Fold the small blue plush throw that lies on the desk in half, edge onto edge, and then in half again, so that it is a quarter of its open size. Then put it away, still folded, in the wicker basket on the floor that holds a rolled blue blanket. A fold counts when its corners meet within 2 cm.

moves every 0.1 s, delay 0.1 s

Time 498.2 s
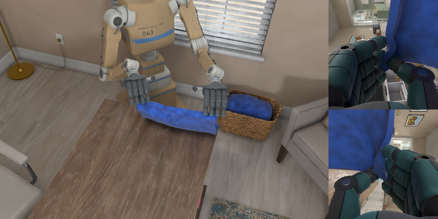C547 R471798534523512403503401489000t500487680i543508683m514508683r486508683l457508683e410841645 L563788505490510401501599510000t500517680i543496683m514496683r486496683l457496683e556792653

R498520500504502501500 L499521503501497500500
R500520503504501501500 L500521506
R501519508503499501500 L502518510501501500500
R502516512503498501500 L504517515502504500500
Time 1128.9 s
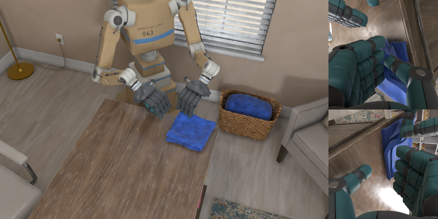C547 R498827547570557456544418463047t500462680i543535684m514535684r486535684l457535684e403830628 L532822545448566445545575548000t500515680i543493684m514493684r486493684l457493684e555805659

L500496500499500500500
L500498502
hold
hold
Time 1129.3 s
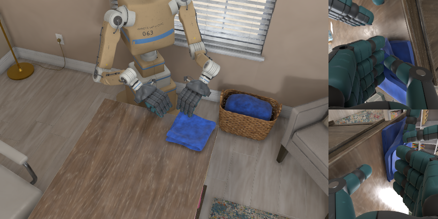C547 R499827548570557456544418463047t500462680i543535684m514535684r486535684l457535684e404830629 L532821545448565445545576548000t500515680i543493684m514493684r486493684l457493684e555805659

L499502502
L498507502499500501500
L497512503498500502500
L497514504
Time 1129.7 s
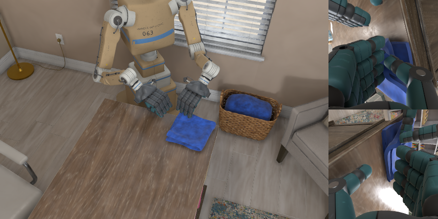C547 R499827548570557456544418463047t500462680i543535684m514535684r486535684l457535684e404830629 L531825545447564444544577547000t500515680i543493684m514493684r486493684l457493684e554807661

L498514505498500501500
L499512505498500502500
L499511505498500502500
L499509504498500502500
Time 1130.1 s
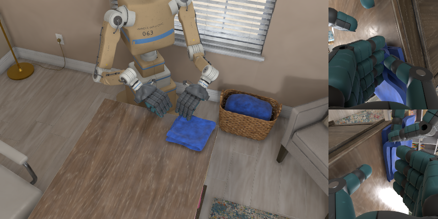C547 R499827548570557456544418463047t500462680i543535684m514535684r486535684l457535684e404830629 L530831546446561442542579545000t500515680i543493684m514493684r486493684l457493684e553812664

L500507504
L500505503
L500503502
hold
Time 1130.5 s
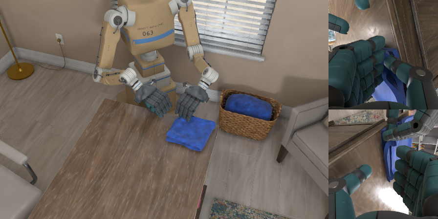C547 R499827548570557456544418463047t500462680i543535684m514535684r486535684l457535684e404830629 L530833547445560442541580544000t500515680i543493684m514493684r486493684l457493684e552813665

hold
R505496494
R509494486
R511492482500501499500
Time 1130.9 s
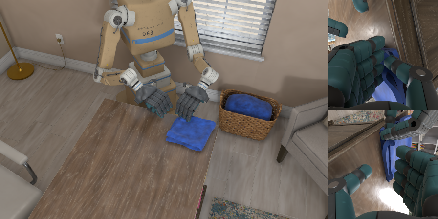C547 R500826544570557456544418463047t500462680i543535684m514535684r486535684l457535684e406829626 L530834547445560442541580544000t500515680i543493684m514493684r486493684l457493684e552813665

R510492482499501499500
R510492483499501499500 L500500502
R511493483
R513495484499501499500
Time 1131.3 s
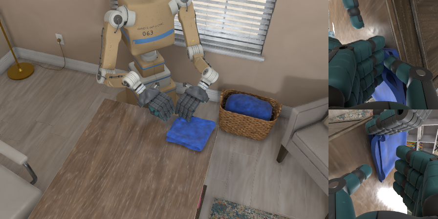C547 R505824536570556456542417462047t500462680i543535684m514535684r486535684l457535684e412826621 L530834547445560442541580544000t500515680i543493684m514493684r486493684l457493684e552813665

R515497486499502499500
R515498489
R513498491499501500500
R509498493
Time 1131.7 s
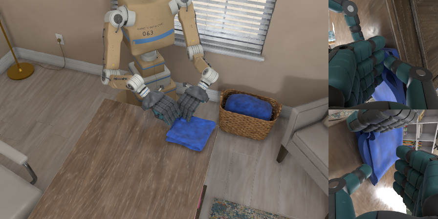C547 R511824530570555454541417462047t500462680i543535684m514535684r486535684l457535684e420825618 L530834547445560442541580544000t500515680i543493684m514493684r486493684l457493684e552813665

R506498496
R505498498499501499500
R505500498
R505502498
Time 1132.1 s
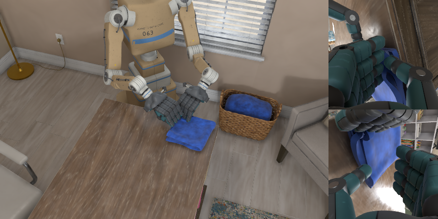C547 R514824528570554453540416463047t500462680i543535684m514535684r486535684l457535684e423825618 L530834547445560442541580544000t500515680i543493684m514493684r486493684l457493684e552814665

R504502498
R503503499
R502504500
R502505501
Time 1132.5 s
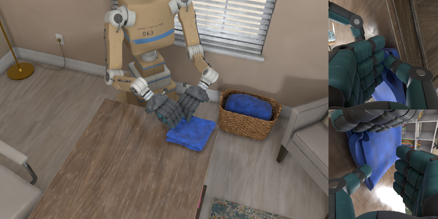C547 R515826526570554453540416463047t500462680i543535684m514535684r486535684l457535684e425825618 L530834547445560442541580544000t500515680i543493684m514493684r486493684l457493684e552813665

R501505502
hold
R500499501
R499498499
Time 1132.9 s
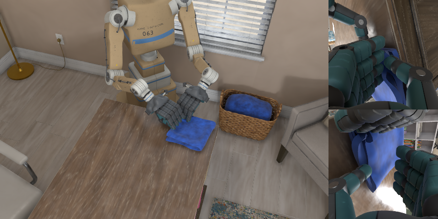C547 R515828527570554453540416463047t500462680i543535684m514535684r486535684l457535684e425826619 L530834547445560442541580544000t500515680i543493684m514493684r486493684l457493684e552813665

R498498496
R498498496
R498498496
R498498496
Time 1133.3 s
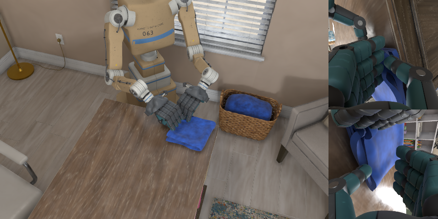C547 R514828524570554453540416463047t500462680i543535684m514535684r486535684l457535684e424825618 L530834547445560442541580544000t500515680i543493684m514493684r486493684l457493684e552813665

R498497496
R498497496
R498498496
R498498497t500499501
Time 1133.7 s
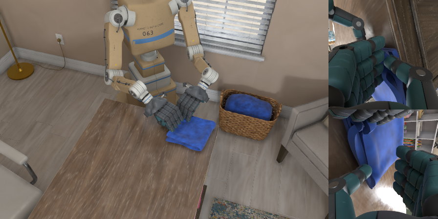C547 R513828522570554453540416463047t500462680i543535684m514535684r486535684l457535684e424823616 L530834547445560442541580544000t500515680i543493684m514493684r486493684l457493684e552813665

R499498498
hold
R500498501
hold
hold
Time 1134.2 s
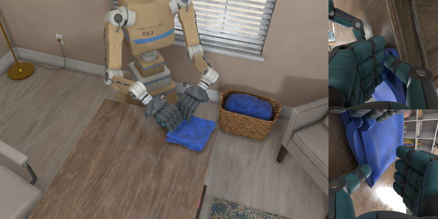C547 R513828521570554453540416463048t500461681i543535684m514535684r486535684l457535684e423823616 L530834547445560442541580544000t500515680i543493684m514493684r486493684l457493684e552813665

R500493502
R501488503t500500499
R504488508
R506494513
R507499514
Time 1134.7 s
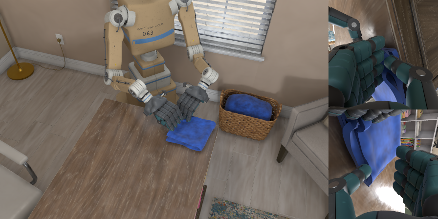C547 R514825523570554453540416463048t500461680i543535684m514535684r486535684l457535684e424823616 L530834547445560442541580544000t500515680i543493684m514493684r486493684l457493684e552813665

R506502511
R504506507
R502508504
R500507502
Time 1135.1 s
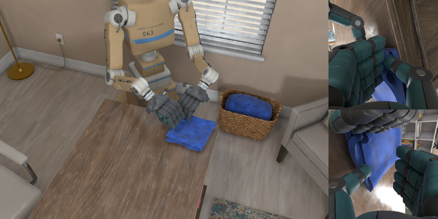C547 R516827527570554453540416463048t500461680i543535684m514535684r486535684l457535684e425826619 L530834547445560442541580544000t500515680i543493684m514493684r486493684l457493684e552813665

R500505501
R500502501
Rt500500501
R499499499
